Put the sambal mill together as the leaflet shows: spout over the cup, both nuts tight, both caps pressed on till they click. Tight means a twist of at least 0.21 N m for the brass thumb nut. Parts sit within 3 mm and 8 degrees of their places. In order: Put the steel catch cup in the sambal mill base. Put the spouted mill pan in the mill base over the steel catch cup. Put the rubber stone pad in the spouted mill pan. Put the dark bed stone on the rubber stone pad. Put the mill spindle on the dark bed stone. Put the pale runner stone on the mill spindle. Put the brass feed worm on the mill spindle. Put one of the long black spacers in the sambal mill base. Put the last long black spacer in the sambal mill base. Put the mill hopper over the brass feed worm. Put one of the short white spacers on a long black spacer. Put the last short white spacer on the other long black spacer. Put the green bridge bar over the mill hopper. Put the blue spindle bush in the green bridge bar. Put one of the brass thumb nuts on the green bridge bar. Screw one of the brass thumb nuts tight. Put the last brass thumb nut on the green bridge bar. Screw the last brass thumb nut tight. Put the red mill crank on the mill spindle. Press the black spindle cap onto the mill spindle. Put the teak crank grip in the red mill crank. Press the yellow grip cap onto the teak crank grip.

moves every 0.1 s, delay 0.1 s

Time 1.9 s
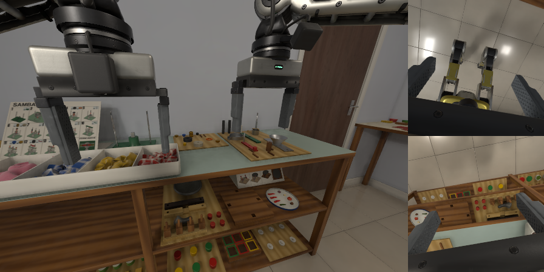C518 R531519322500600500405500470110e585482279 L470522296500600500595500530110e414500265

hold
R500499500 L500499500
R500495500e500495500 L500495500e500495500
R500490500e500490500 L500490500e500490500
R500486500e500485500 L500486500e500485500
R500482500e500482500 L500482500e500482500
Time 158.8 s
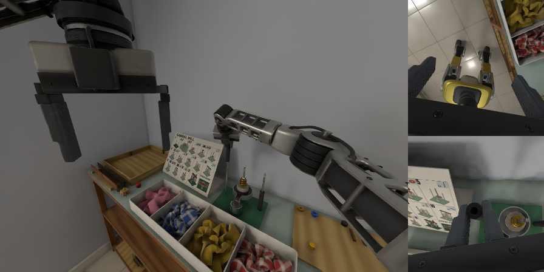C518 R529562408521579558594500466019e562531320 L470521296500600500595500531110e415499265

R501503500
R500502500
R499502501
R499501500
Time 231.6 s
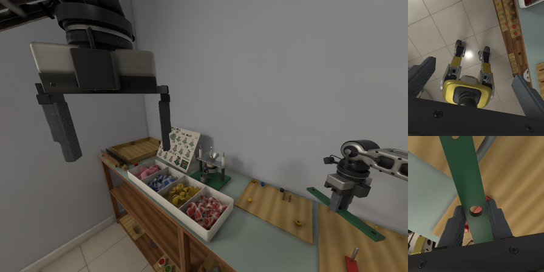C518 R612594345500600500597500522032e623541272 L470521296500600500595500530110e415500265

R464479512500482500500
R465478512500483500500e490499520 Le500500500
R465478512500482500500
R465478512500482500500
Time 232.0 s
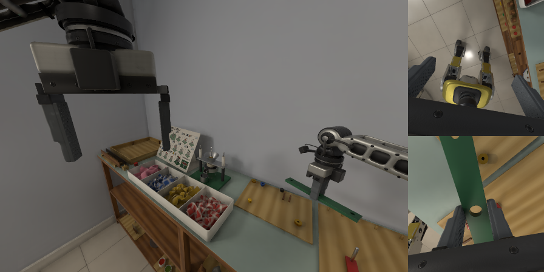C518 R597585350500600500588500548032e619542281 L470521296500600500595500531110e415500265

R468480511500484500500
R472482510500486501500
R478486508500489501500
R484489505501492500500
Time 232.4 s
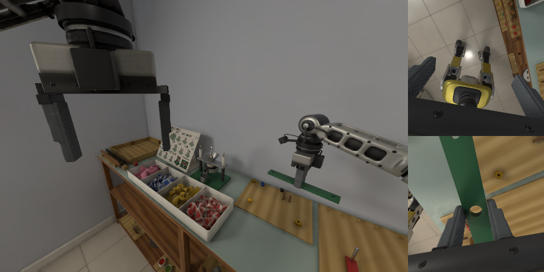C518 R583577355500600499573500568032e613541291 L470521296500600500595500531110e415500265

R492493503501496500500
R498497500500499500500
R500499500
hold
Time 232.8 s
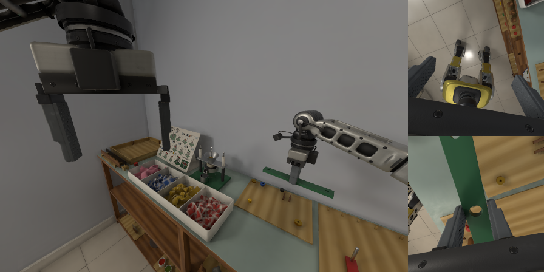C518 R580575356500600500570500572032e611540294 L470521296500600500595500530110e415500265

B501500501
B501500506
B502500516
B503500529
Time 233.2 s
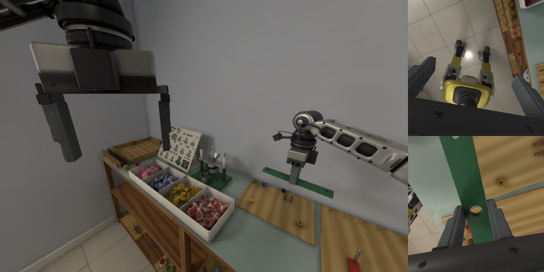C518 R580576356500600500570500572032e611540293 L470521296500600500595500531110e415500266

R498498500 B504500540
L498500500 B505500549
B506501558
R499498500 L499500499 B507501565
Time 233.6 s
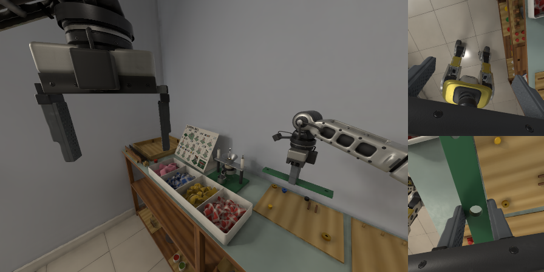C518 R580575356500600500570500572032e612540291 L470521296500600500595500531110e416500267

R498498500 B508500570
B508500574
R500499500 B508501576
B508501576
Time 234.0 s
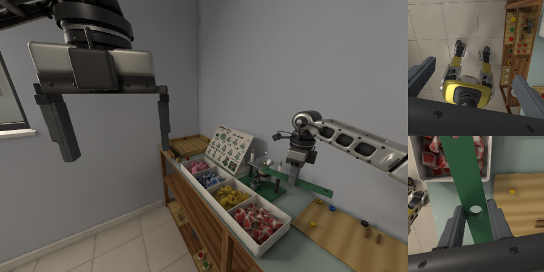C518 R580576356500600500570500572032e613540290 L470521296500600500595500531110e416500267

B507500573
B507500569
B507501564
B506501557
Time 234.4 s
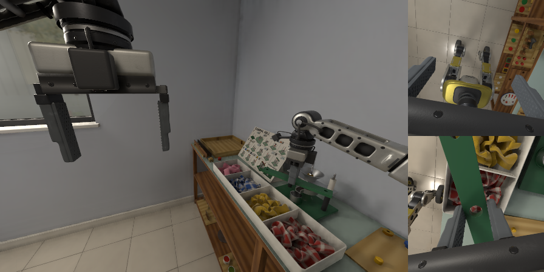C518 R580576356500600500570500572032e612540291 L470521296500600500595500531110e416500267

B505500548
R501498499 B504500538
B503500527
R501498499 L501500500 B501500515
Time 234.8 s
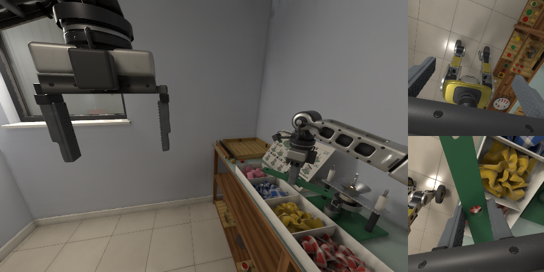C518 R580576356500600500570500572032e611540293 L470521296500600500595500530110e415500266

R501498498 B502500503
B508500492
R501499500 B518500482
B528499473
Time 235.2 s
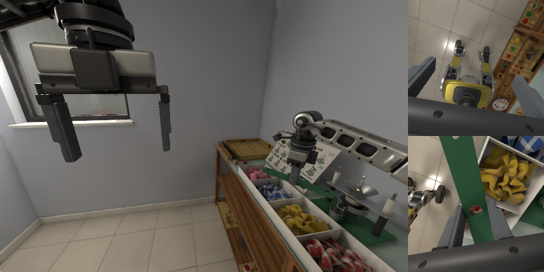C518 R580575356500600500570500572032e610540294 L470521297500600500595500530110e414500264

R500500502 B538499464
R501499500 L501500501 B547498455
B554497448
B559497443
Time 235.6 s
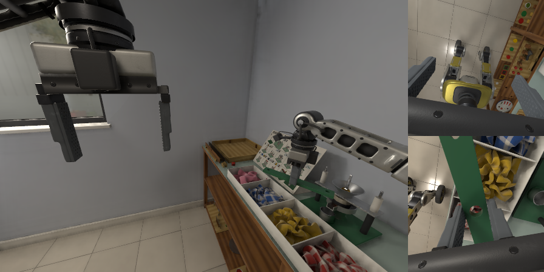C518 R580575356500600500570500572032e610540293 L470521297500600500595500530110e415500261

B562497439
B564496437
B565496437
R501499500 B564496438
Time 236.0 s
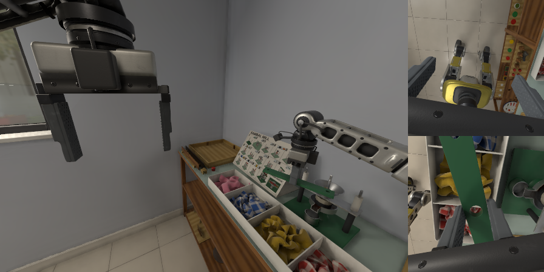C518 R580575356500600500570500572032e610540293 L471521297500600500595500530110e415500260

B561496440
B557497444
B551498450
B544498457
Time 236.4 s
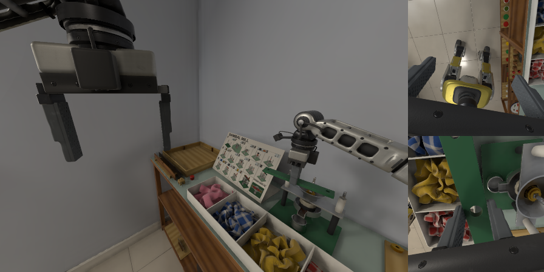C518 R581576356500600500570500572032e610540292 L471521296500600500595500530110e415500261

B535499466
R500498499 B525500475
B515500485
R498497499
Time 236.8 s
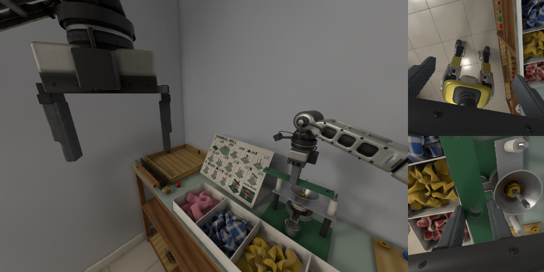C518 R580576356500600500570500572032e611540293 L471521296500600500595500531110e415500264

L499500498
hold
R500498499
L500500501
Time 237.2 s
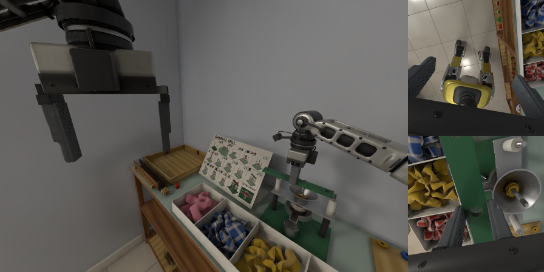C518 R580575356500600500570500572032e611540294 L470521296500600500595500530110e415500266

hold
hold
R501498500
R509499504
R518500509
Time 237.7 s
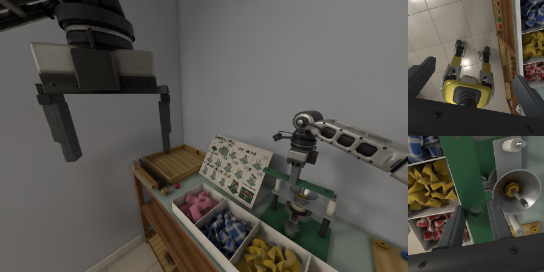C518 R580575356500600500570500572032e611540294 L470521297500600500595500531110e415500265

R526500513500501500500
R530500515
R528501514
R523504511501501500500
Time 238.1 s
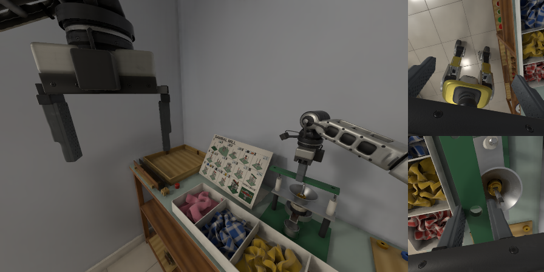C518 R591576361500600500570500571032e610540295 L470521297500600500595500530110e415500265

R515507507
R509509504500501499500
R504508502
R501506501
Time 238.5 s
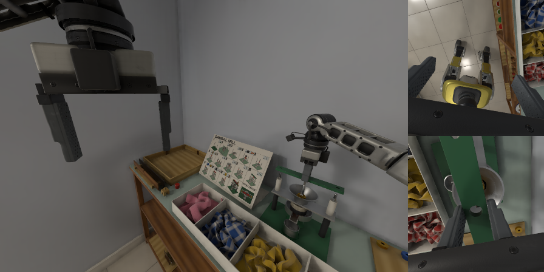C518 R598580365500600500571500570032e609541296 L470521297500600500595500530110e415500265

R500505500
R500504499
R500502499
R500500500
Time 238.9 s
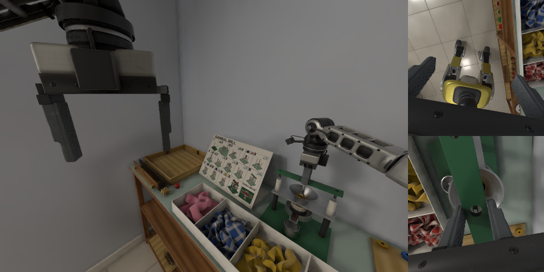C518 R599583365500600500571500570032e609542295 L470521297500600500595500531110e415500265

hold
R499499501
R498499500
R499499498
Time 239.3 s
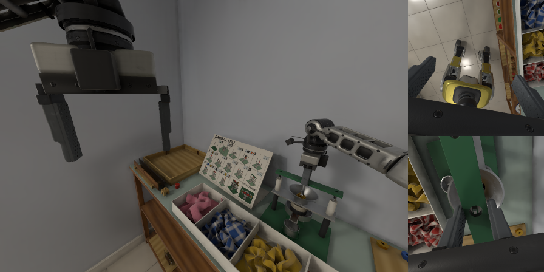C518 R599584366500600500571500570032e609542295 L470521297500600500595500531110e415500265

hold
R501498500
R501500500
R500501500
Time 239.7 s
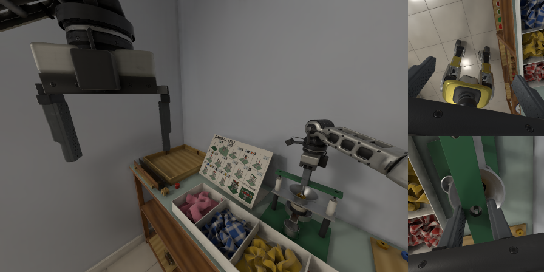C518 R599584365500600500571500570032e609542295 L470521297500600500595500530110e415500265

R500501500
hold
hold
hold
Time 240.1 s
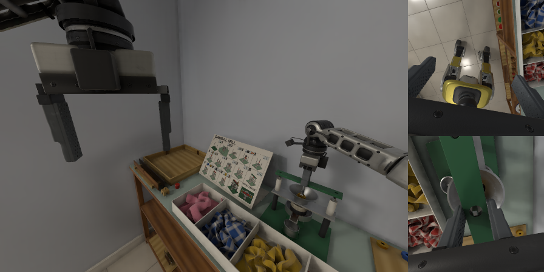C518 R599585365500600500571500570032e609542295 L470521297500600500595500530110e415500265

hold
R499498499
R499498498
R500498498
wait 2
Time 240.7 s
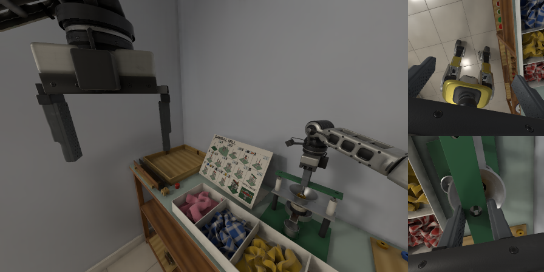C518 R599585365500600500571500570032e610542295 L470521297500600500595500530110e415500265

R500502500
R500507500
R500507500
R500504500
R502501500
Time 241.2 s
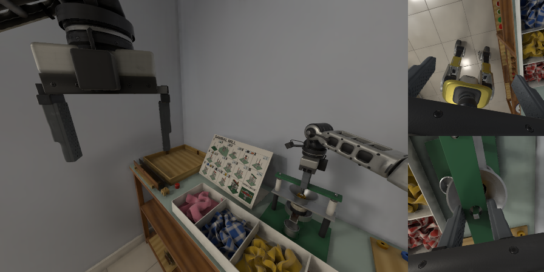C518 R599587365500600500571500570032e610543295 L470521297500600500595500530110e415500265

R503500499
hold
R501499499
R498499499
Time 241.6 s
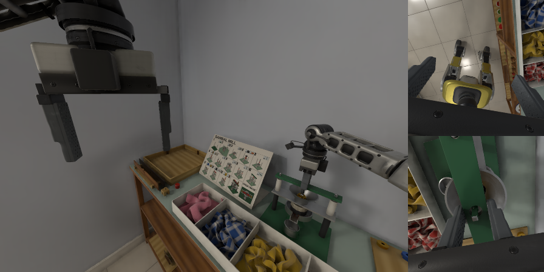C518 R599588365500600500571500570032e610543294 L470521297500600500595500530110e415500265

R495499499
R495499500
hold
R499499499
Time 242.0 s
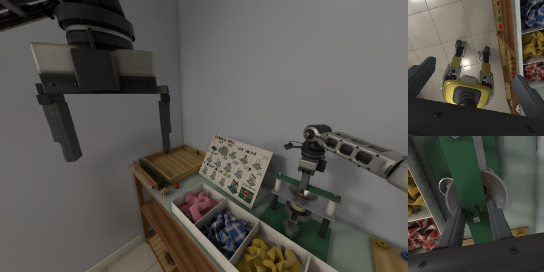C518 R598588365501600500571499570032e610543294 L470521297500600500595500531110e414500265

R501500499
hold
hold
hold
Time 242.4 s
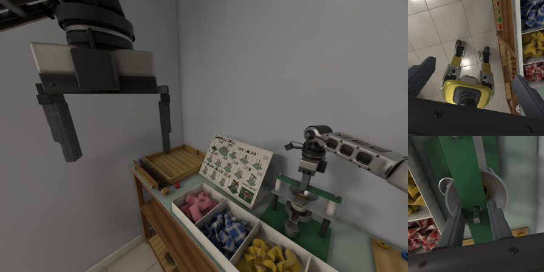C518 R599589365500600500571500570032e610543294 L470521297500600500595500530110e415500265

R500501500
R500503500
R500502500
hold
R499499499
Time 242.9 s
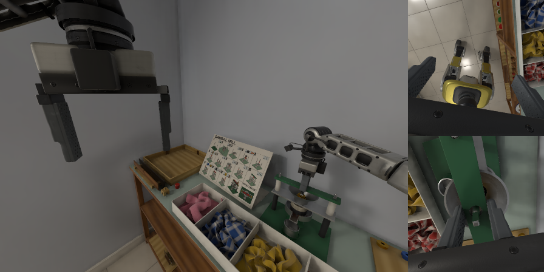C518 R599590365500600500571500570032e610544294 L470521297500600500595500531110e415500265

hold
hold
R500500500500500500516
hold
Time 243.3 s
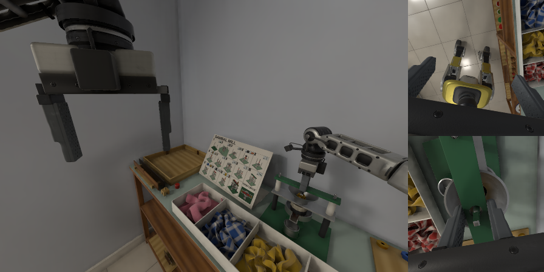C518 R599590365500600500571500570032e610544294 L470521297500600500595500531110e415500265

hold
hold
R500498500
R500488499500501501500
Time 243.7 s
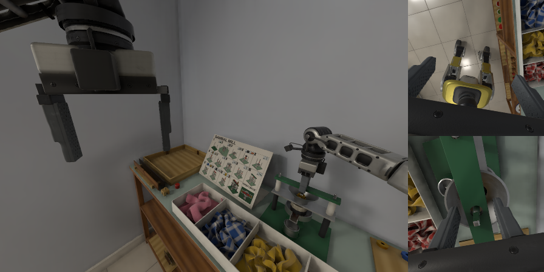C518 R599590365500600500571500570048e610544294 L470521297500600500595500530110e415500265

R501480499501504501500
R503478499503509502500
R506481498504513503500
R512485495505516504500
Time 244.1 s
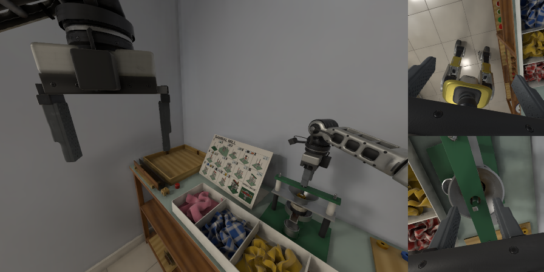C518 R600582365498600503578499563048e611542294 L470521297500600500595500531110e415500265

R518489493506517504497
R520492492506517503507
R520493492506516503500
R520495493506516503500
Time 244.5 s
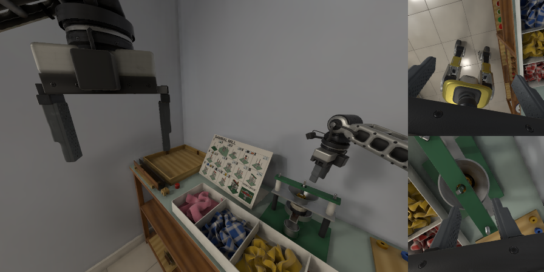C518 R607577362495599513591499541045e616541286 L470521297500600500595500531110e415500266

R521496492506517502500
R521497492506516501500
R522499492506516501500
R522501492507517501500
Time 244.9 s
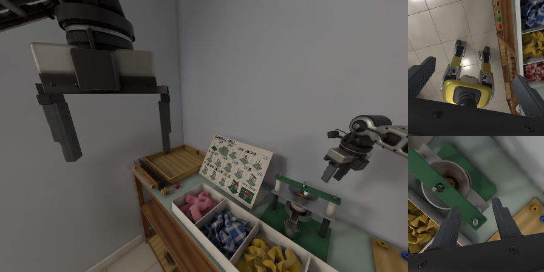C518 R617576359496597524599500517045e621540277 L470521297500600500595500531110e415500266

R521502492507517501500
R520505492506516500500
R520509493506516499500
R519511493507516499500
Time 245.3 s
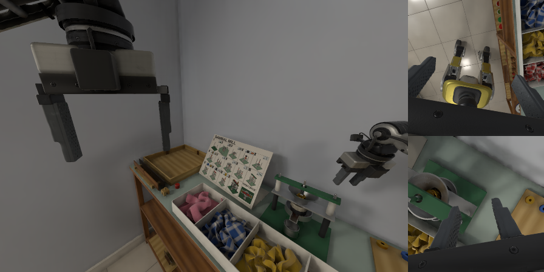C518 R626577355503594533600500491045e625539267 L470521297500600500595500531110e415500266

R519511493507516499500e505501481
R519511492506517498500
R518511493506516498500
R517511493505515498500
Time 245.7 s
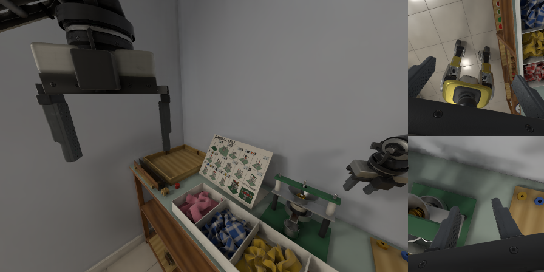C518 R635582352515590541594500465045e627539259 L470521297500600500595500530110e415500266

R515509494505513498500
R511508496503509498500
R508505497502506498500
R503502499501503499500
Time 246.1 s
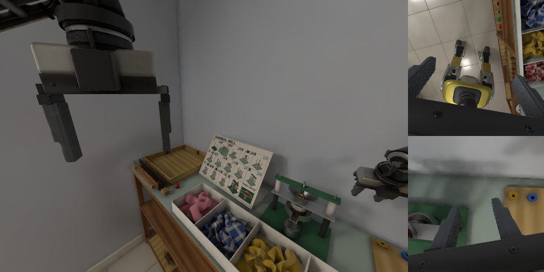C518 R640586350525587543587500450045e627538254 L470521297500600500595500530110e415500266

hold
R500500500500500500500
hold
B500500498
B502500486
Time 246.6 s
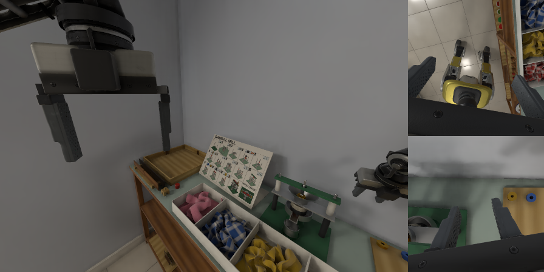C518 R641587350526587543586500448045e627538254 L470521297500600500595500531110e415500266

B506500469
R501501499 B509500458
R501501500 B509500459
B506500471
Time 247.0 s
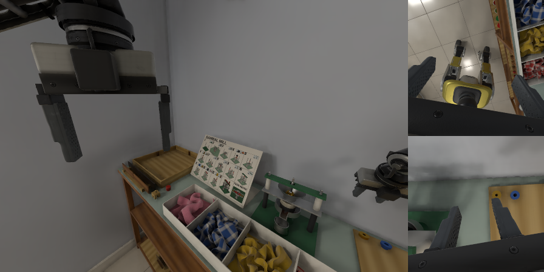C518 R641587349526587543586500448045e627538254 L470521297500600500595500530110e415500266

hold
R499499500
hold
hold
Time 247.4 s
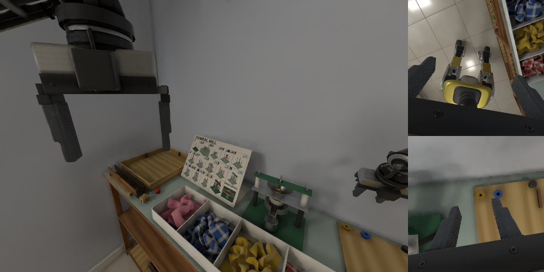C518 R641587349526587543586500448045e627538254 L470521297500600500595500531110e415500266

hold
hold
R506509500
R512520501
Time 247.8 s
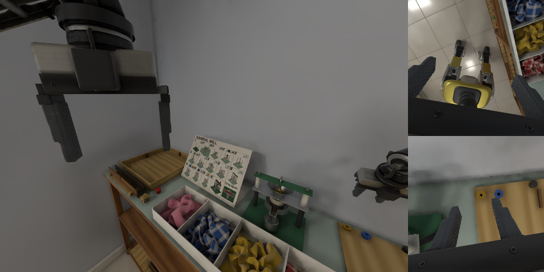C518 R641587350526586543586500448045e627538254 L470521297500600500595500530110e415500266

R518530502
R522536502
R523538501
R522537501
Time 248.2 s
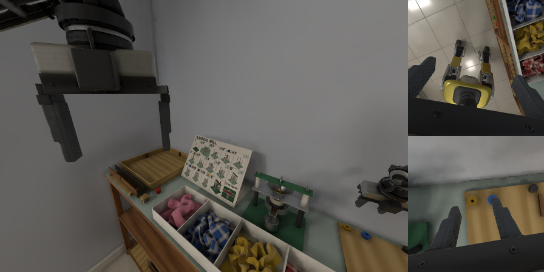C518 R650601350526587543586500448045e627538256 L470521297500600500595500531110e415500266

R519530501
R515523502
R511517501
R508512500
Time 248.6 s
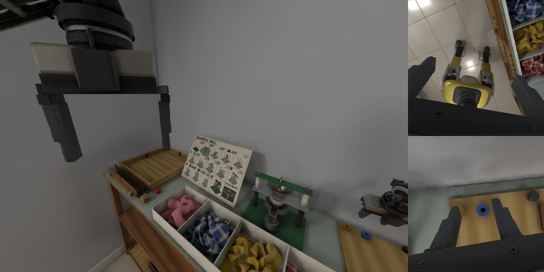C518 R657614351526587543586500449045e626539262 L470521297500600500595500531110e415500265

R504506500
hold
hold
R499505500500504500500
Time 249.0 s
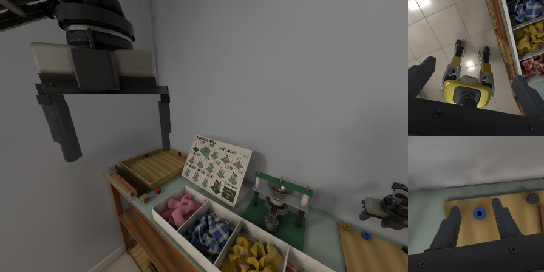C518 R659616351526587543586500448045e625540264 L470521297500600500595500531110e415500266

R499512499500508500500
R499518499500511500500
R500520499500513500500
R500518499500512500500
